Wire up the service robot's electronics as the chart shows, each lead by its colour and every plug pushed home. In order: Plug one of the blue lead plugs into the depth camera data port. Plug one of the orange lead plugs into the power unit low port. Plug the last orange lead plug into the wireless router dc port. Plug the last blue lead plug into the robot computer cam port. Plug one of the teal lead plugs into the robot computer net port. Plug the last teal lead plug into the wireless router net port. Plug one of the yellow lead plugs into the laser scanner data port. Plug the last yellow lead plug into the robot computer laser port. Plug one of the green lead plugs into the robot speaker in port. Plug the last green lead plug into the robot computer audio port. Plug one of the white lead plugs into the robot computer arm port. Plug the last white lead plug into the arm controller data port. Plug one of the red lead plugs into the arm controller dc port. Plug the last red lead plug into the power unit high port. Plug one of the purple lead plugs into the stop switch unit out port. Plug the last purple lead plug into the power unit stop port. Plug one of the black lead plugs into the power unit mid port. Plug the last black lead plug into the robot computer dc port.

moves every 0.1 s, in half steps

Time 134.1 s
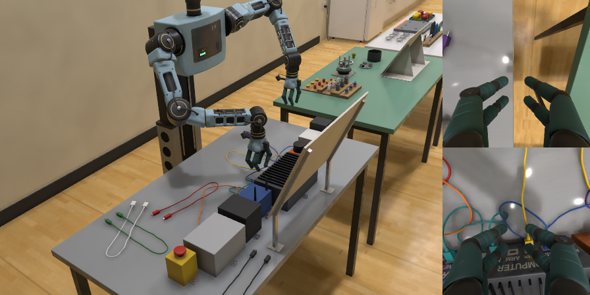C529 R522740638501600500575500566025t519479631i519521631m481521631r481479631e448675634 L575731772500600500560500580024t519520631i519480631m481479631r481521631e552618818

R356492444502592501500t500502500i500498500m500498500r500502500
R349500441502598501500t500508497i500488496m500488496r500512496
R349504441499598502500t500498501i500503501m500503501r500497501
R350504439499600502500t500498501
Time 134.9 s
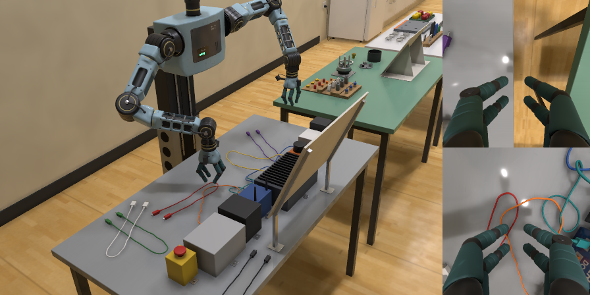C529 R473741618501600501592499460022t519481631i519519631m481519631r481481631e403665630 L575730772500600500560500580024t519520631i519480631m481479631r481521631e552618818

R351502440499596502500
R352502442499596502500
R352502442499598502500
R354502443499598502500e440416513
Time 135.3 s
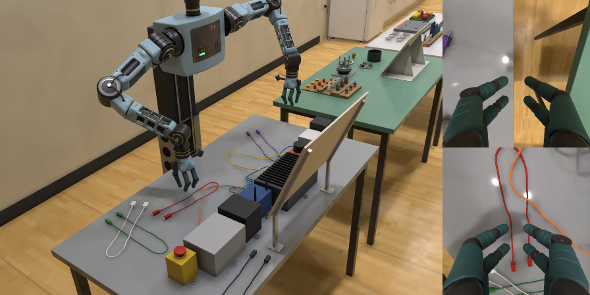C529 R448742608501600500556500417022t519481631i519519631m481519631r481481631e388649630 L575730772500600500560500580024t519520631i519480631m481479631r481521631e552618818

R357504442500596500500e438466550
R353502441499596502500e437524594
R347502440499598502500e447562619
R341504443500600504500e464562607
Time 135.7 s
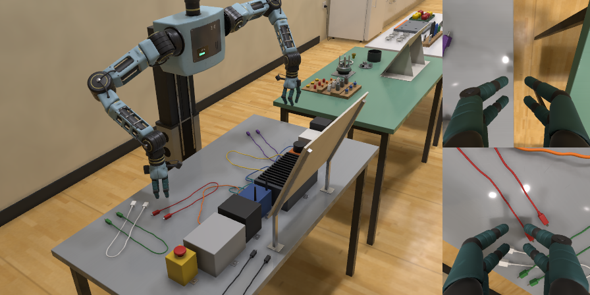C529 R425742597502600500504500400022t519481631i519519631m481519631r481481631e377648641 L575730772500600500560500580024t519520631i519480631m481479631r481521631e552618818

R341508448501600503500
R347508449501598503500
R355508450501594503500
R376506458501580503500
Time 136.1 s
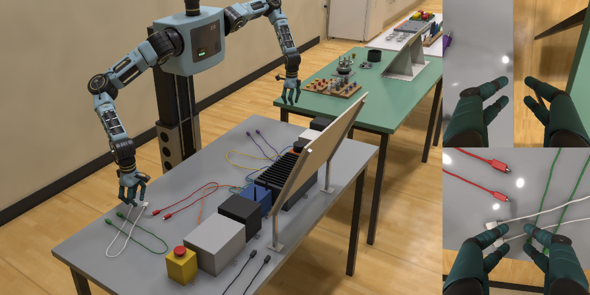C529 R401742588501600500451501413022t519481631i519519631m481519631r481481631e375654652 L575730772500600500560500580024t519520631i519480631m481479631r481521631e552618818

R402506468501564503500
R440504482499540502500
R469504494
hold
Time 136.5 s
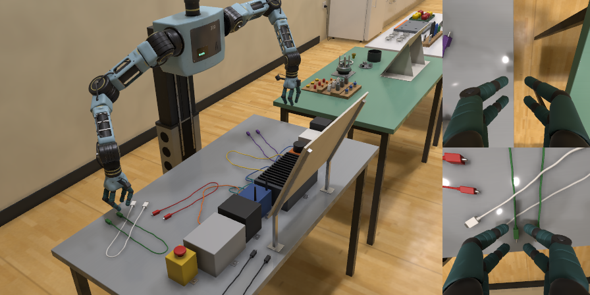C529 R390743584501600500432500427022t519481631i519519631m481519631r481481631e376656652 L575730772500600500560500580024t519520631i519480631m481479631r481521631e552618818

hold
hold
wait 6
R502500501
hold
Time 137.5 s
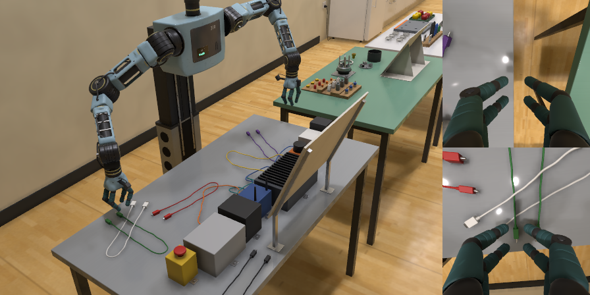C529 R391743584500600500432500427022t519481631i519519631m481519631r481481631e376656653 L575730772500600500560500580024t519520631i519480631m481479631r481521631e552618818

hold
hold
R498524504490496489500
R497550505480492477500
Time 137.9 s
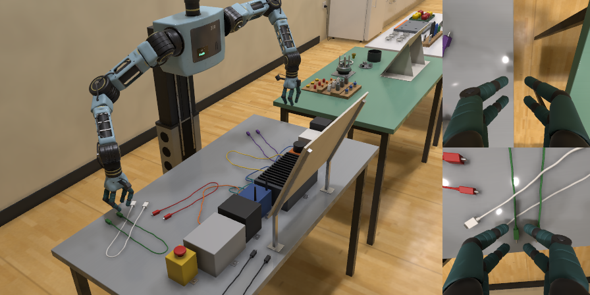C529 R391744584502600499432500426022t519481631i519519631m481519631r481481631e376657653 L575730772500600500560500580024t519520631i519480631m481479631r481521631e552618818

R497568507478492476500
R499568506484494483500i500499500
R500552504491498491500t500505499i500492498m500492498r500507498
R499534502t500504500i500495500m500496500r500504500
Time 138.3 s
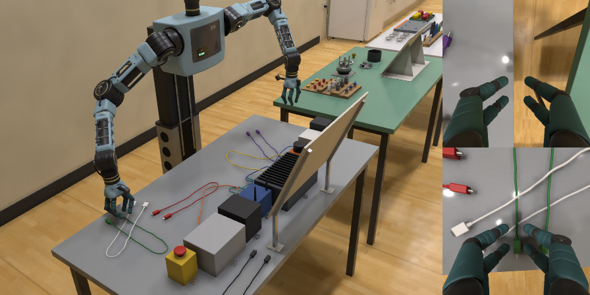C529 R391754585513599490435500424020t519482631i519518631m481518631r481482631e379663657 L575730772500600500560500580024t519520631i519480631m481479631r481521631e552618818

Rt500504500i500496500
Rt500503501i500497501m500498501r500502501
R499502502t500504501i500496501m500497501r500503501
Rt500505500i500496500
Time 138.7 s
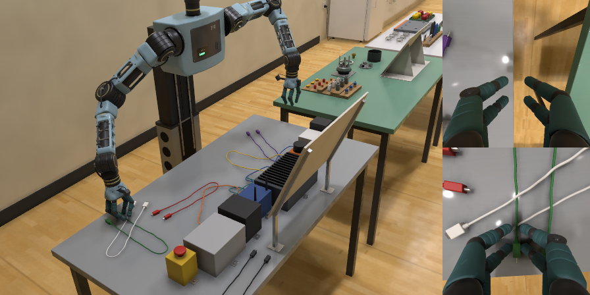C529 R391756585513598489435500424010t519487631i519513631m481514631r481486631e379664657 L575730772500600500560500580024t519520631i519480631m481479631r481521631e552618818

Rt500506500i500495500m500496500r500504500
Rt500506500i500494500m500499500r500501500
Rt500505500m500500499r500500499
Rt500502499i500497499m500496499r500504499
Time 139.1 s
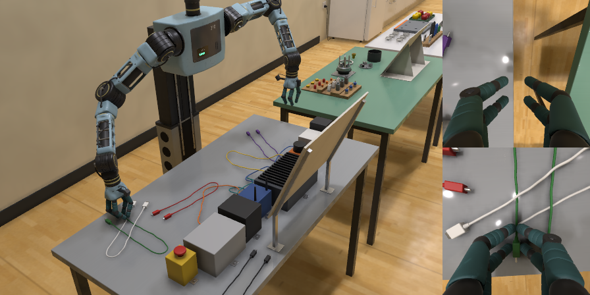C529 R391756585513599489435500424000t519493632i519507632m481514631r481486631e379664657 L575730772500600500560500580024t519520631i519480631m481479631r481521631e552618818

Rt500511494i500484491m500481492r500519492
R500500500t500520486i500469478m500467480r500533480
R500476500t500523484i500466473m500463475r500537475e488482503
R500448500t500516490i500475482m500471483r500529483
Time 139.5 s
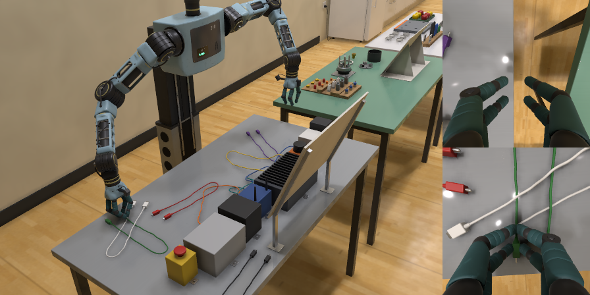C529 R391754585513599489435500424000t519496629i519505630m481511630r481489630e379663657 L575730772500600500560500580024t519520631i519480631m481479631r481521631e552618818

R502418501500496500500t500509495i500484490m500480490r500520490
R508400502502490501500t500502499i500494496m500489496r500511496e469464518
R521384499505474504500t500497501i500501500m500496499r500504499e481478517
R534372494505456507500e494496508
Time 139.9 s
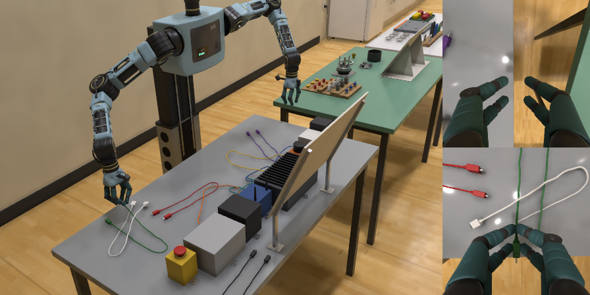C529 R393738585513599491442500419000t519493630i519507630m481513631r481487631e374657660 L575730772500600500560500580024t519520631i519480631m481479631r481521631e552619818

R546362491507438512500t500498500e507510495
R554356490508428515500t500504498i500493496m500487495r500513495e506498474
R560354491507422517500t500516490i500476484m500471483r500529483e505486458
R567358494506420516500t500525482i500465469m500459468r500541468e506480450
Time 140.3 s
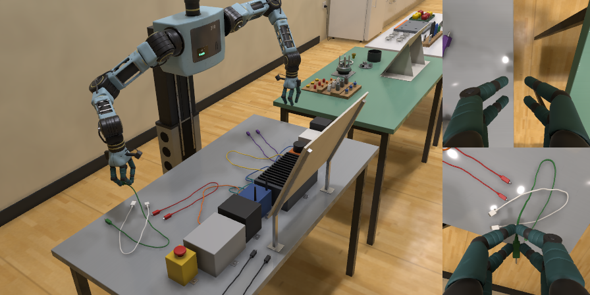C529 R402715583506600498478499402000t519494628i519505628m481512631r481489631e374657658 L575730772500600500560500580024t519520631i519480631m481479631r481521631e552618818

R585380512504418515500t500520487i500471478m500464475r500536475e506480454
R605406535501418512500t500512492i500480486m500472483r500528483e504478460
R622440556501422507500t500506497i500488493m500480490r500520490
R630468571502428505500t499500500i500498498m500489495r500511495
